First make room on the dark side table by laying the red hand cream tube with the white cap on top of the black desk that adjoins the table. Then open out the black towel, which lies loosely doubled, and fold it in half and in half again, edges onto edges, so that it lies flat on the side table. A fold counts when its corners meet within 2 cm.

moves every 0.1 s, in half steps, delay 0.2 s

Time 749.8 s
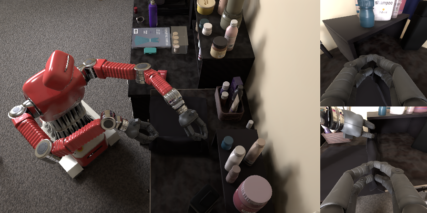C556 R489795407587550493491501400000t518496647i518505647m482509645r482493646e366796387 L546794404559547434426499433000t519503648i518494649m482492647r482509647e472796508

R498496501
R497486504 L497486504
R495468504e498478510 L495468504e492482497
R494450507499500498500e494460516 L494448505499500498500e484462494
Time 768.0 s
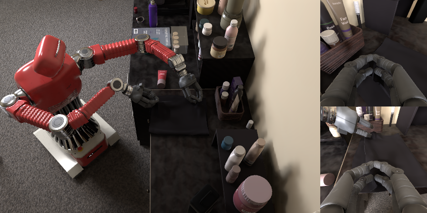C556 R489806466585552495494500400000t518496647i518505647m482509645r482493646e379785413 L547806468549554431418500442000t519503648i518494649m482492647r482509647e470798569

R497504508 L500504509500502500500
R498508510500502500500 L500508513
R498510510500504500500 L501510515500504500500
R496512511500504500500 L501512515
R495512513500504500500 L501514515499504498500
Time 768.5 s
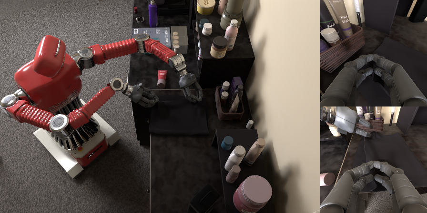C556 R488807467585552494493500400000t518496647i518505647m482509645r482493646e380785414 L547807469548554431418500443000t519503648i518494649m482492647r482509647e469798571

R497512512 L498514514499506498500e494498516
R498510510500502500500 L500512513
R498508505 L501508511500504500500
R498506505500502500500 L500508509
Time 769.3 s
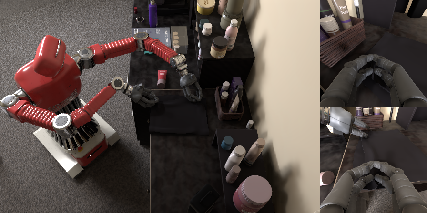C556 R488813470585553491489500401000t518496647i518505647m482509645r482493646e381788417 L548813474544554428415500447000t519503648i518494649m482492647r482509647e467799575

hold
hold
hold
hold
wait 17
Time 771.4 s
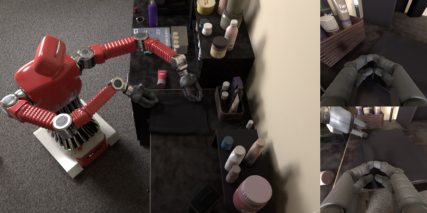C556 R488813470585553491489500401000t518496647i518505647m482509645r482493646e381788417 L548814474544554428415500448000t519503648i518494649m482492647r482509647e467799575

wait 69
R499496503 L499496503
R498492505 L499492507500496500500
R498488510 L500488513500494500500
R498492510 L499492516
R498498510 L501500515
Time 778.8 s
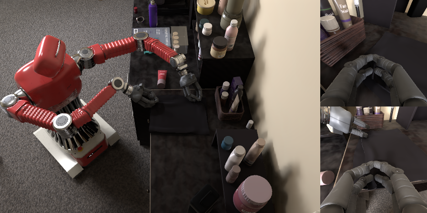C556 R488813471585553491489500401000t518496647i518505647m482509645r482493646e381788417 L548813474545554429415500447000t519503648i518494649m482492647r482509647e467799576

R498502505 L501504511
R498504501 L498502505
R498504501 L499502503
R498502501 L501504502
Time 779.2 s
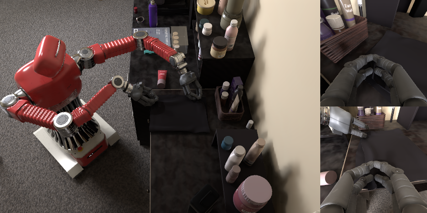C556 R488813473585553491489500401000t518496647i518505647m482509645r482492646e382788418 L548813477546554429416500445000t519503648i518494649m482492647r482509647e466799578

hold
R498500501 L498500501
hold
hold
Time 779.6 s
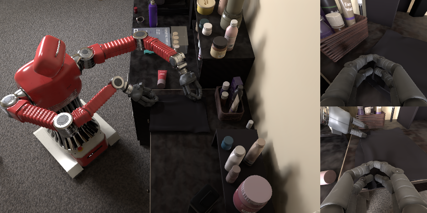C556 R488814473585552491489500401000t518496647i518505647m482509645r482492646e382788418 L548814478546554429416500445000t519503648i518494649m482492647r482509647e466799578

hold
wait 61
R500498504t500525485i500464476m500468481r500532480 L502498504t499474483i500539473m500534478r500464477
R499498507t500517490i500474484m500476488r500524487 L504498505t499482489i500529482m500526486r500472485
R500498509498498501500t500502497i500494495m500493497r500507497 L504498505t500497496i500510493m500510495r500489495
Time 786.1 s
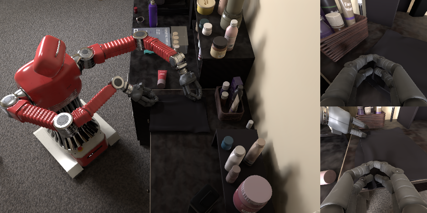C556 R488814473585553491489500401000t518496647i518505647m482509645r482492646e382788418 L548814478546554429416500445000t519503648i518494649m482492647r482509647e466799578

R500498509500496500500t500497500i500501499m500498501r500501501 L504498505t500502499i500502498m500504500r500495499
R500498509t500494500i500505500m500502501r500497501 L507498506t500504499i500498498m500500499r500498499
R500498509500498500500t500497500i500503500m500499500r500499500 L506498504t500502500i500500499m500502499r500496498
R500496509t500495500i500505500m500503500r500496499 L506498504t500504500i500497499m500498499r500498498
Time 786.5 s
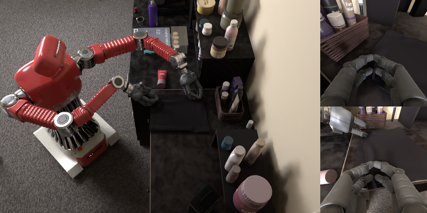C556 R488814474585553492491500400000t518494646i518506646m482510646r482491647e382788419 L549814478546554429416500446000t519505647i518493647m482491647r482510648e466799578

R500496509500498500500t500499500i500502500m500500499r500498499 L506498504t500502500i500499500m500500499r500496498
R500496509500498500500t500496500i500504500m500504499r500495499 L507498506t500504500i500495500m500496499r500499498
R500498509500498500500t500498500i500502500m500502500r500497500 L505498506t500501500i500498500m500498500r500498498
R500496509500496500500t500495500i500505500m500506500r500493500 L504496505t500504500i500495500m500495500r500502498
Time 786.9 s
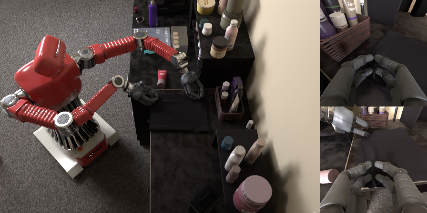C556 R488814476585553493492500400006t518489647i518511647m482512647r482488646e383788420 L550814479546554429416500446002t519509647i518491647m482491646r482511647e466800577

R499496507t500493500i500507500m500509500r500490500 L504496505t500507500i500493500m500492501r500506499
R498498505t500490500i500510500m500513500r500486500 L502496504t500510500i500490500m500487500r500510499
R497496504t500489500i500512500m500516499 L499496503t500511500i500489500m500484500r500514499
R496486497t500491500i500511500m500516499 L498486501t500510500i500490500m500483500r500516500
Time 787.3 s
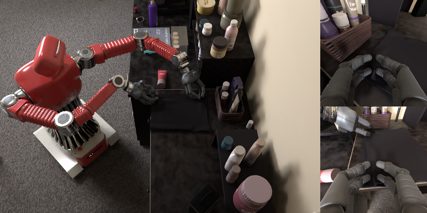C556 R488813477585553495494500400015t518484647i518515647m482517646r482483646e383788420 L551814480546554429416500445011t519513647i518487647m482487646r482514646e467800577

R498476492t500494500i500507500m500513499 L496476500t500506500m500486500r500510501
R497470484m500501501 L490468498m500496500r500503501
R495468476m500495501 L487466495m500503500r500498501
R495468471 L485466492m500506501r500497501
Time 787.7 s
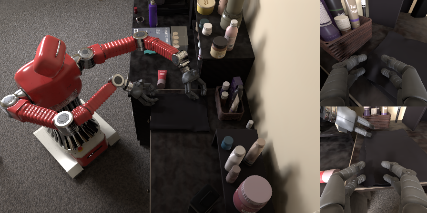C556 R488811477585553495494500400038t518473647i518527647m482534645r482472646e382787420 L551812480546554429416500446034t519526647i518475647m482469646r482529645e467799577

R496470473 L485468492
R498480486m500498500 L490480498500498500500m500503500
L496490500
hold
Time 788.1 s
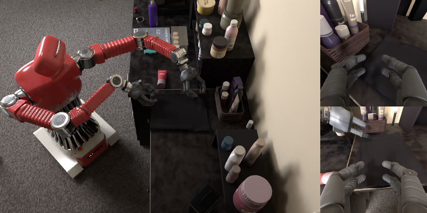C556 R487805471585553495494500400040t518471647i518528647m482530646r482472646e380784416 L548806478546554429416500445036t519526647i518474647m482472647r482527647e467798577

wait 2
R498498501
hold
R500500500 L498496501
hold
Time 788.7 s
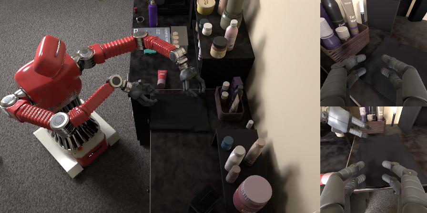C556 R487804470585553495494500400040t518471647i518528647m482529646r482472646e380784415 L548805478546554430417500445036t519526647i518474647m482474646r482527647e467797577

hold
hold
R504506505 L504502503500490500500t500497500i500503500m500503500r500496500
R512514506 L509508505500480500500t500495499i500506499m500506499r500494499
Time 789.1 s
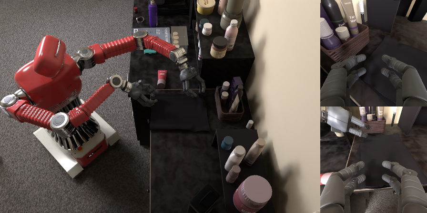C556 R487805470585553495494500400040t518471647i518528647m482529646r482472646e380784415 L548805478546554430417500445036t519526647i518474647m482474646r482527647e467797577

R514518507 L512510506501478502500t500498500i500501500m500501500r500499500
R515516508 L512510506503476501500t500497500i500503500m500503500r500497500
R515514508 L512508507503476501500t500496500i500504500m500504500r500496500
R514512507 L512508507501476502500t500495500i500506500m500506500r500494500
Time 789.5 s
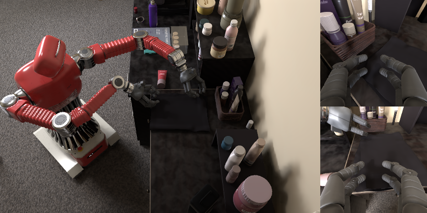C556 R490808471585553495494500400040t518471647i518528647m482529646r482472646e381786417 L550807479555555437425500434030t519523646i518477646m482477646r482523646e467798577

R509510505 L513508505501476502500t500495500m500504500
R504512503 L512508503501476502500t500495500i500505500m500504500r500495500
R500512500 L513508505500476500500t500495500i500505500m500504500r500495500
R500510500 L512510507502478499500t500495500i500505500m500504500r500495500
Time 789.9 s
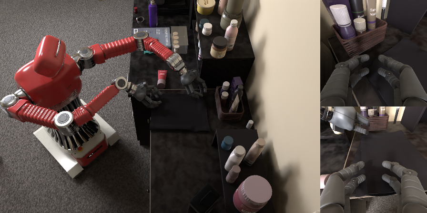C556 R493812472585553495494500400040t518471647i518528647m482529646r482472646e383788420 L554810481565556449439499421019t519517647i518482646m482482646r482518646e468798575

L508514507t500495500i500505500m500504500r500495500
R500500500r500500501 L504516505500496500500i500504500m500504500r500495500
L503512505m500504500
R500500500 L501506502t500497499i500504499m500504499r500496499
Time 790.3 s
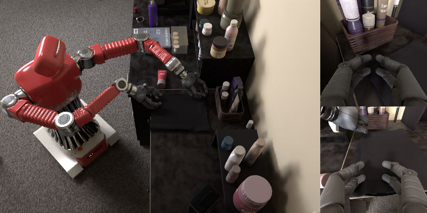C556 R493814472585553495494500400040t518471647i518528647m482529646r482472646e383789420 L556813482571557458449500414007t519511647i518488647m482486646r482513647e469798572

L498502501t500493497i500509496m500508496r500491496
R500502500 L498502501t500501500i500501500m500501500r500499500
Lt500502501i500498501r500501501
Lm500498503r500503502
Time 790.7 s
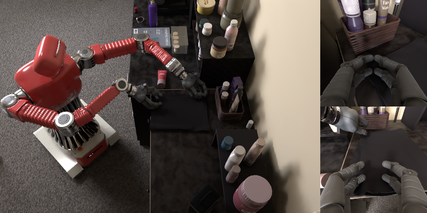C556 R493814472585553495494500400040t518471647i518528647m482529646r482472647e383789420 L557815482571556458449500414000t519507645i518493645m482492644r482507645e469799573

Rm500500501 Lr500503501
Lm500499502r500503501
hold
R501500502 L502500499r500503501
L504498498
R501502502 L505498497r500503501
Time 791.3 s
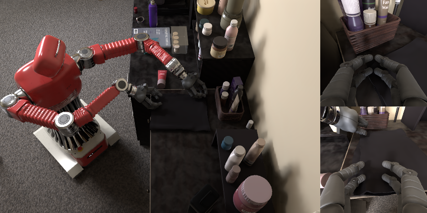C556 R493814472585553495494500400040t518471647i518528647m482528647r482472647e383789420 L557815483571556458449500414003t519510646i518490646m482491647r482509646e468799573

L505498497m500498500
L508500498
L508500498
Rm500500499r500499500 L508500498
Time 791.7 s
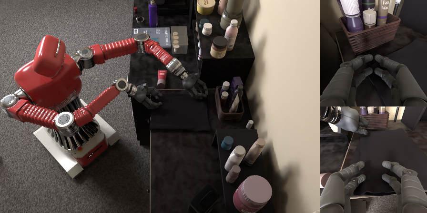C556 R493814472585553495494500400040t518471647i518528647m482529647r482472647e383789420 L558815482571557458449500414003t519510646i518490646m482490647r482510647e469799572

Rr500499499 L506500499
L506500499r500501501
L508500498
L508500498m500498500e502492495
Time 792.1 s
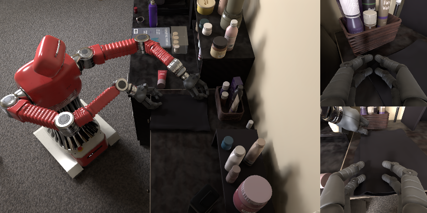C556 R493814472585553495494500400040t518471647i518528647m482528646r482472646e383789420 L559815482571557458449500414003t519510646i518490646m482490647r482511647e469799571

L508500498
Rm500500501r500500501 L506500499r500500501
L504502500
hold
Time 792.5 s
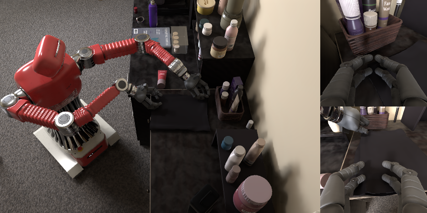C556 R493814472585553495494500400040t518471647i518528647m482528646r482471646e383789420 L560815481571557458449500414003t519510646i518490646m482490646r482511647e470798570

Lr500499500
hold
R499498503 Lm500499501
R498486501 Lr500499499
R500480500500498500500t500498500i500502500m500502500r500497500 Lm500500501
R504484500496494497500t500495500i500505500m500506500r500494500
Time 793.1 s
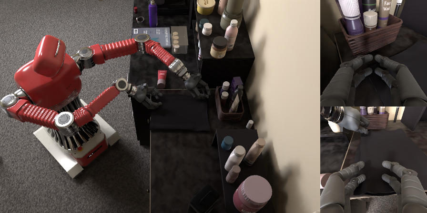C556 R493814472585553495494500400040t518471647i518528647m482528647r482471647e383789420 L560815481571557458449500414003t519510646i518490646m482489646r482511647e470798569

R510492502496492495500t500498500i500502500m500502500r500498500
R512496503496492495500t500496500i500504500m500504500r500496500
R514496502498490496500t500499500i500502500m500502500r500499500 Lr500499500
R514496502497490495500t500495500i500505500m500505500r500495500
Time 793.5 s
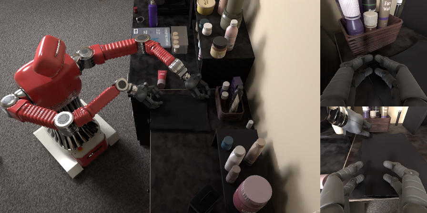C556 R495812472586551497498498400047t518468647i518531647m482532647r482468647e383788420 L561815481571556458449500414003t519510646i518490646m482490647r482511647e470798569

R513496500496492495500t500498500i500502500m500502500r500499500 Lr500498500
R512496501496490495500t500496500i500505500m500504500r500496500
R513496500496490495500t500499500i500502500m500502500r500498500
R515498499496492495500t500495500i500505500m500505500r500495500
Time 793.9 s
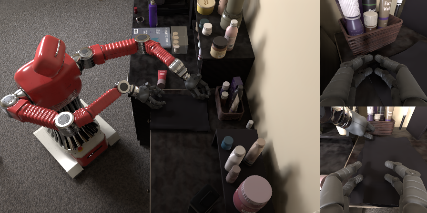C556 R498811473588548502505495400054t518465647i518535647m482535647r482465647e383789420 L561815481571556458449500414003t519510646i518490646m482490647r482510647e470798569

R512496503498490496500t500498500i500502500m500502500r500498500
R512496501498490496500t500495500i500505500m500505500r500495500 Lr500499499
R513496498496492495500t500499500i500502500m500502500r500498500 Lm500500499
R512496503496490495500t500496500i500505500m500505500r500495500
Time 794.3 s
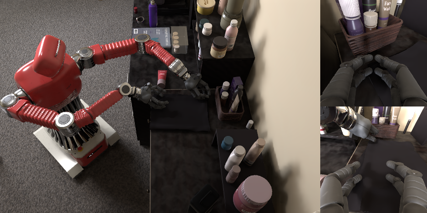C556 R501811473589546508512493401061t518461647i518538647m482538647r482462647e383790420 L561815481571556458449500414003t519510646i518490646m482490647r482510647e470798569

R512496501496492495500t500493500i500507500m500507500r500493500
R506504499t500490500i500510500m500510500r500490500
R501508502500498500500t500489500i500511500m500511500r500489500
R498508501t500489500i500512500m500512500r500488500
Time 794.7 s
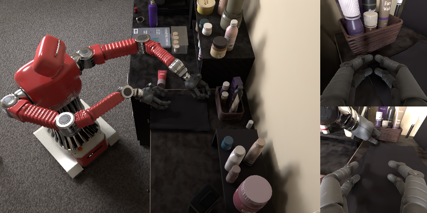C556 R504811473589543512518489402072t518455647i518544647m482544647r482456647e383790420 L561815481571556458449500414003t519510646i518490646m482490646r482510646e470798569

R499508498t500488500i500512500m500512500r500488500 Lm500500501
R498508501t500489500i500512500m500511500r500488500
R499508503r500488499
Rr500489499 Lr500498500
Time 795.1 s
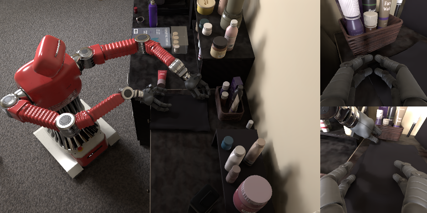C556 R504813473589543512518490402101t518441647i518558647m482558647r482444647e383792420 L561815481571556458449500414003t519510646i518490646m482490646r482510646e470798569

Rr500489498
Rr500489498
Rr500489497
R500502504 Lr500499500
R498494505r500490497
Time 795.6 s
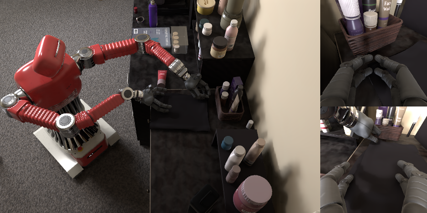C556 R504813472589543513518490402112t518436647i518564647m482563647r482438648e383792420 L561815481571556458449500414003t519510646i518490646m482490647r482510647e470798569

R498488505t500498500i500502500m500503500r500488497
R498488505t500496500i500504500m500505500r500489497
Rr500497500
Rr500505502
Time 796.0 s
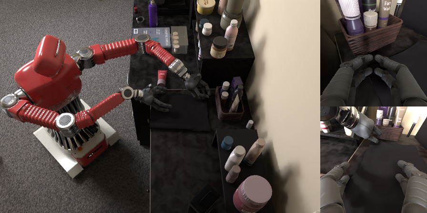C556 R504812473589543512519490402114t518435647i518565647m482565647r482428645e383792420 L561815481571556458449500414003t519510646i518490646m482490647r482510647e470798569

Rt500498500i500502500m500501500 Lm500500499
R501498502t500496500i500504500m500504500r500502502
hold
hold
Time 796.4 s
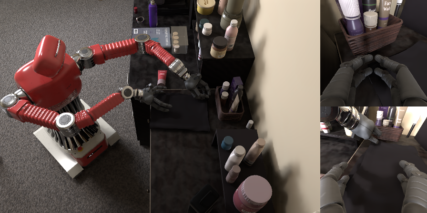C556 R504812473589543512519490402122t518431647i518569647m482569647r482430646e383791420 L561815481571556458449500414003t519510646i518490646m482490647r482510647e470798569

hold
R500502500
R500506500
R498506501 Lm500500501
R498506501
